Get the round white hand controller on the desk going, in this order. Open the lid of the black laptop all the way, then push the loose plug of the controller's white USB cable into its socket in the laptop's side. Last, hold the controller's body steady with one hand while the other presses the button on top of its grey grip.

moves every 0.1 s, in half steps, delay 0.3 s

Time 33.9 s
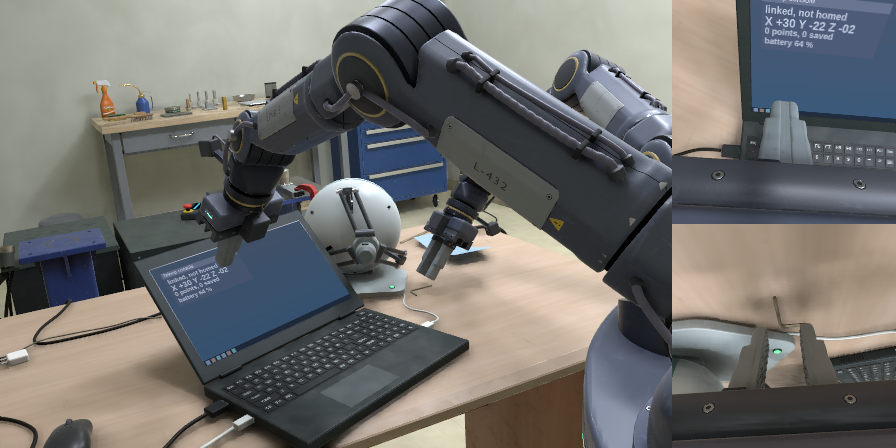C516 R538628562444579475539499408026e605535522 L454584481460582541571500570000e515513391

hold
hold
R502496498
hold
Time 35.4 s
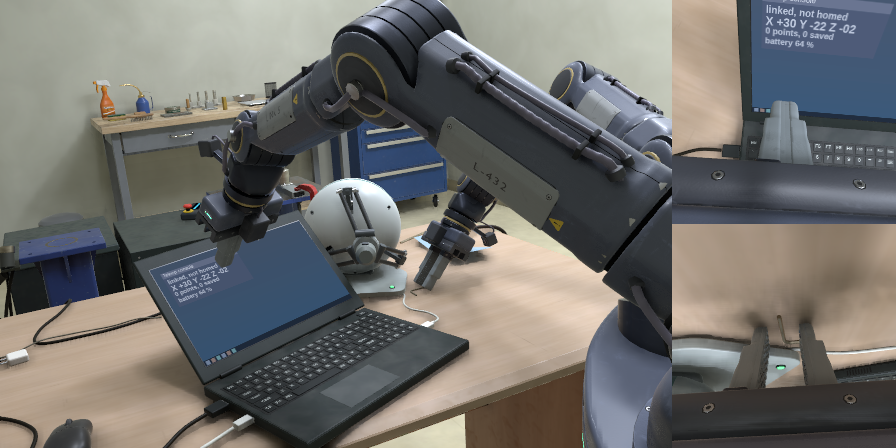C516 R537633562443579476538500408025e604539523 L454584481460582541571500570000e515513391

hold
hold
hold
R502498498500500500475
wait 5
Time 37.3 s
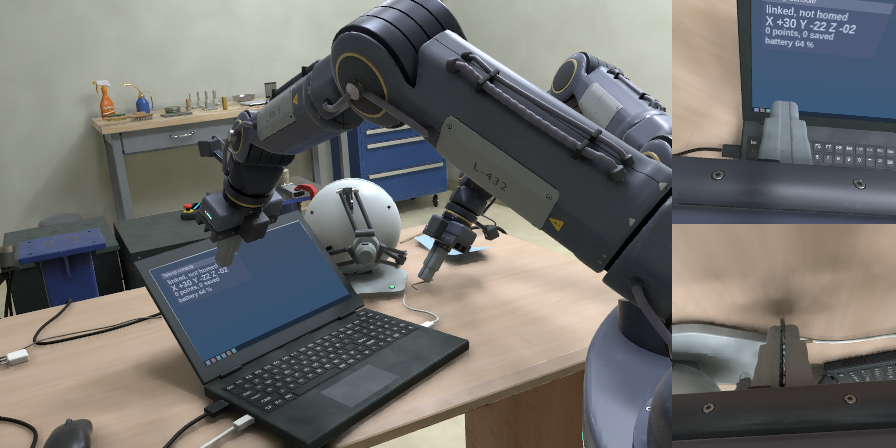C516 R537629561443579476538499408002e605535522 L454584481460582541571500570000e515513391

R489496472502522500500
R484494458500534500500
R481496453500540502500
R475496452500540500500
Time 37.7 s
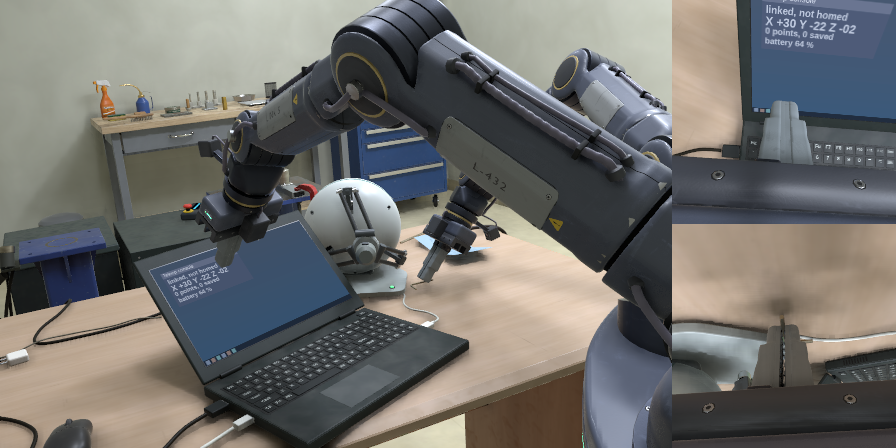C516 R536629559442579480532500405002e606531521 L454584481460582541571500570000e515513391

R469498455500538500500
R460498461500534500500
R455500468500530500500
R452500474500526500500
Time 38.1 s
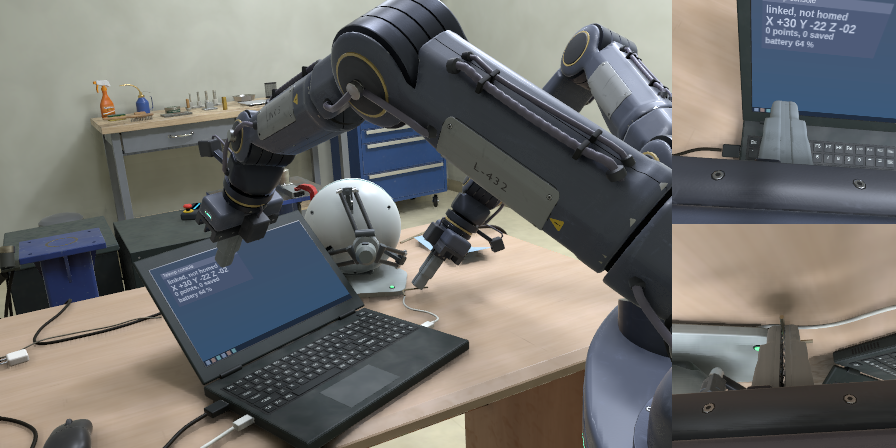C516 R532629550439579495507499400002e608525519 L454584481460582541571500570000e515513391

R455502478500520500500
R467506486500514500500
R480510492
R489514496
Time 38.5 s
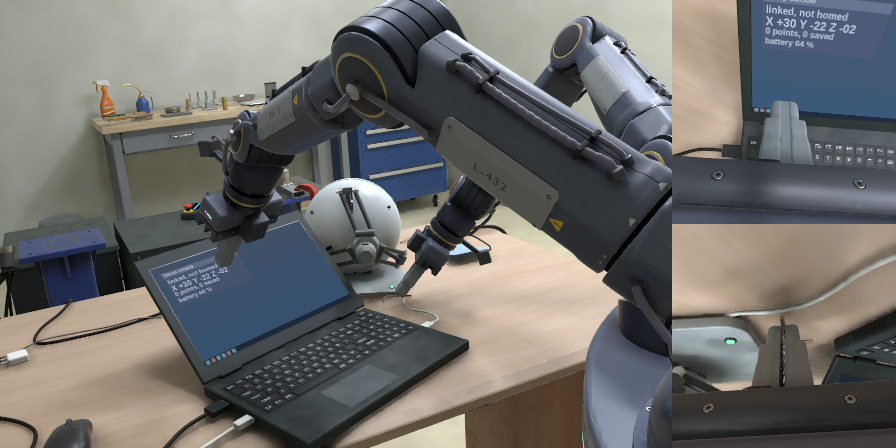C516 R522629544439579508486499401002e603522517 L454584481460582541571500570000e515513391

R491514498502500500514
R496508499
hold
R504498499
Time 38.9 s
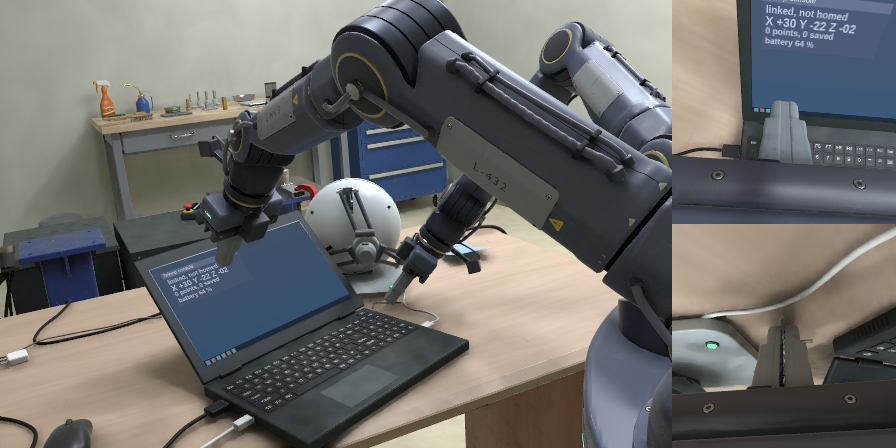C516 R518632543440579511481499402002e598524518 L454584481460582541571500570000e515513391

hold
R502498498
hold
hold
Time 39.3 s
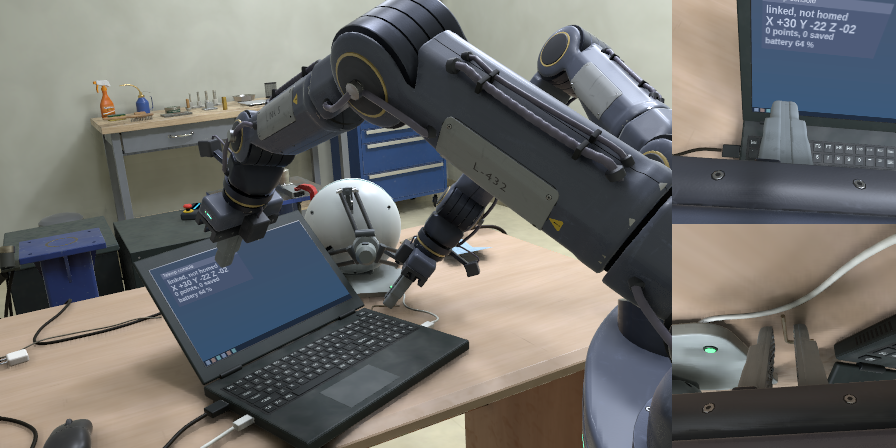C516 R518633543440579511481500402016e598525518 L454584481460582541571500570000e515513391

hold
R511484496
R521468494
R535446491
R541434488502496500506
R541420488509484494500
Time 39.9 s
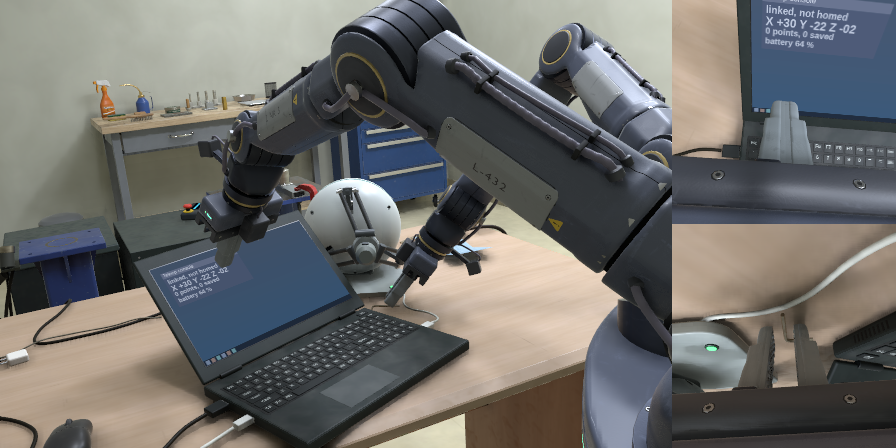C516 R520630543440579512481500402016e600522517 L454584481460582541571500570000e515513391

R532410488516470489515
R524400485524456485500
R520398488529446480516e497424431 L502498500
R515404495530442478500 L514498510502502502500
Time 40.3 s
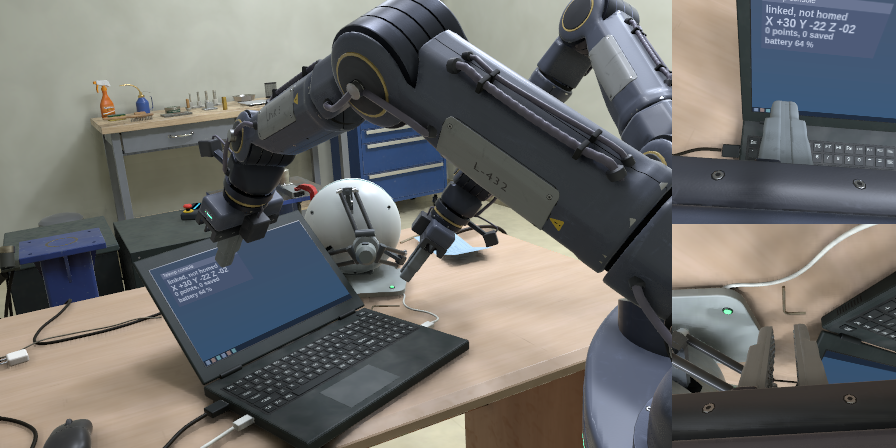C516 R527614541442581510492507401024e604506508 L454584481460582541571500570000e515513391

R509412504532442478510 L527498523505506503500
R503426514533442480500 L542498541509510504500
R494436523531442480509 L557500554511514506500
R488446533530442478500 L570500568514516508500
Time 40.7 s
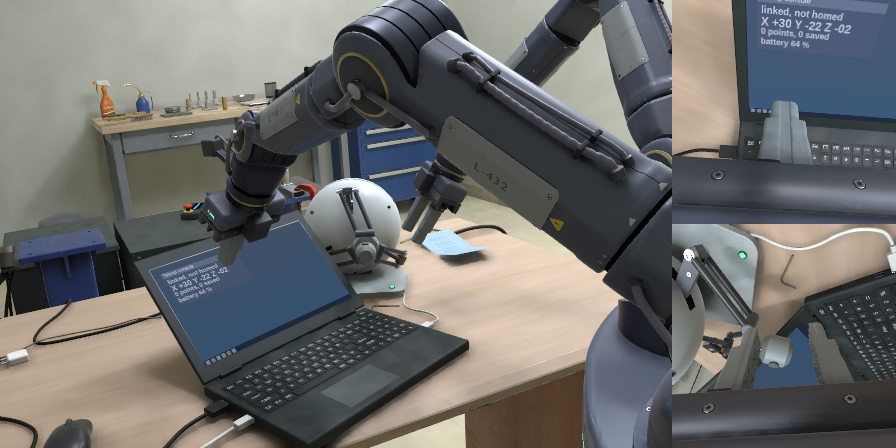C516 R531597540449586507528524407047e604495497 L455584482460581542572500569000e516513392

R483456540532444478510 L577500573514518510500
R480464546533444480500 L577500575516518509500
R477466551533444480509 L577498575516518509500
R474470554533442480500 L580498578516518509500
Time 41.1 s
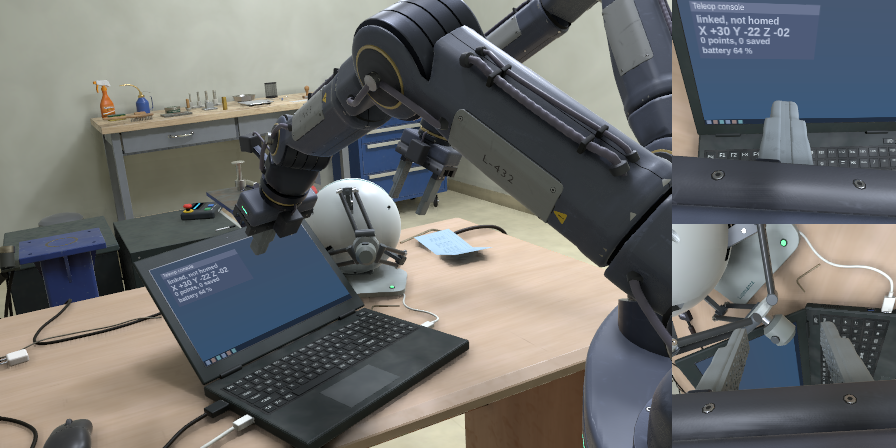C516 R529584545460591508567535434066e602492493 L468585495461575553579498562000e520512396

R474470554533442480510 L580496576516518509500
R474470554531444480500 L579498573516518509500
R472470554531444480509 L579498575516518509500
R472472554531444480500 L579498575516518509500
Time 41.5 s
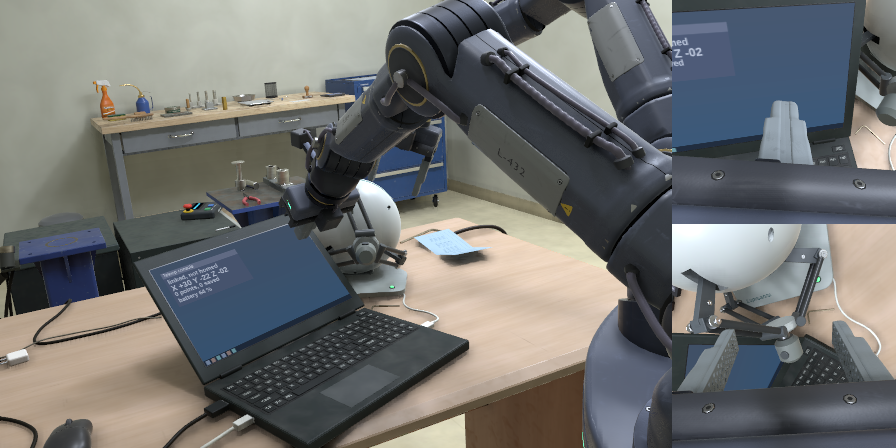C516 R524578557469594515591534476085e597495496 L484585512464566566586497551000e528513404

R472472556533444480510 L577500573516518509500
R472470556533444480500 L569504564514516510500
R472478554531446482503 L553514553511514506500
R474504548524458485500 L529528537507508505500
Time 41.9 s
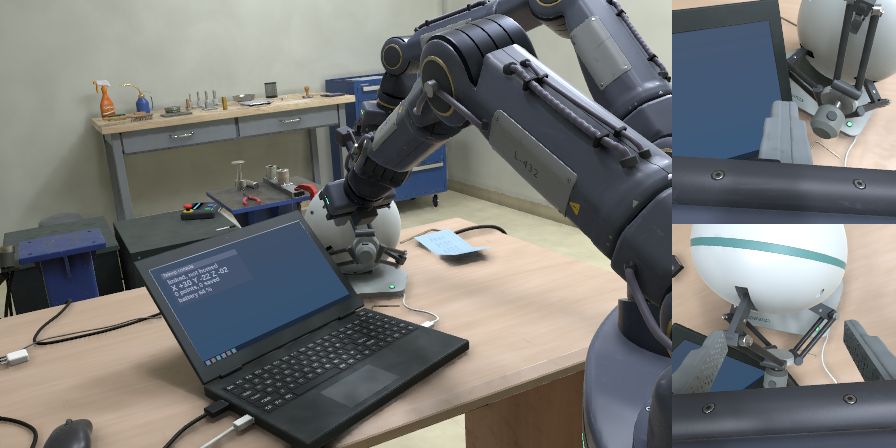C516 R518572569475594524595520522104e590501501 L500585528469556577592498538000e536518413

R477532539517474491500 L511540524
R484542523509488496500e482540524 L503538514
R492532512e491528518 L499528506
R496516503 L500514500
